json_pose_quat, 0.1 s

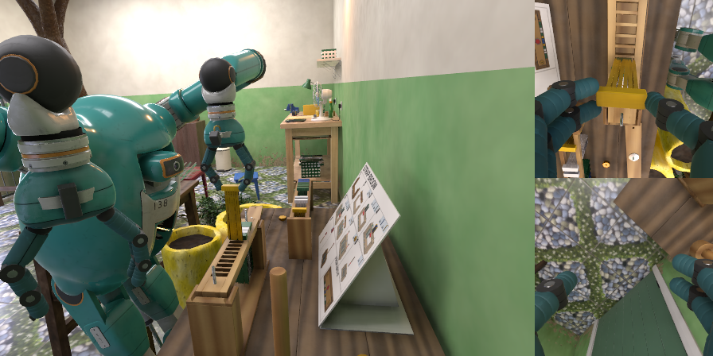R 310 -462 294, 0 0 -100, 68 74 0, 84, tips 0 -51 145, 12 50 147, -12 50 147. L 357 -82 300, 2 1 -100, -100 -4 -2, 38, tips 0 26 145, 12 -29 146, -12 -28 146. Base. Camera 589 -726 504, -21 94 -28, 98 20 -6
{"right": {"position": [0.310, -0.462, 0.294], "rotation": [0.002, -0.362, -0.932, 0.001], "gripper": 0.084, "thumb": [0.000, -0.051, 0.145], "index": [0.012, 0.050, 0.147], "middle": [-0.012, 0.050, 0.147]}, "left": {"position": [0.357, -0.082, 0.300], "rotation": [0.009, -0.723, 0.691, -0.005], "gripper": 0.038, "thumb": [0.000, 0.026, 0.145], "index": [0.012, -0.029, 0.146], "middle": [-0.012, -0.028, 0.146]}, "base": [0.000, 0.000, 0.000]}

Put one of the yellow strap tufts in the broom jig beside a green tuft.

{"right": {"index": [0.012, 0.050, 0.146], "middle": [-0.012, 0.051, 0.146]}, "left": {"position": [0.357, -0.081, 0.296], "rotation": [0.014, -0.726, 0.687, -0.009], "gripper": 0.023, "thumb": [0.000, 0.017, 0.142], "index": [0.012, -0.025, 0.145], "middle": [-0.012, -0.018, 0.144]}}
